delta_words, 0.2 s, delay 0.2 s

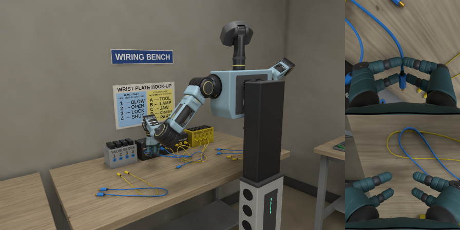R 554 460 1593, 4 100 -7, -83 0 -56, 34, tips 19 -25 110, 19 25 109, -19 26 110, -19 -25 109. L -120 501 1302, 9 100 -2, -15 0 -99, 0, tips 19 6 109, 19 -8 109, -19 -12 108, -19 13 107. Base. Camera 574, -1 19 98, 100 3 0

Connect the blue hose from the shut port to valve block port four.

R right 0 close 1t500499500i500500500m500500500r500499500 L left 73 down 9 cw 43t500491493i500513490m500511493r500489493 B500500500
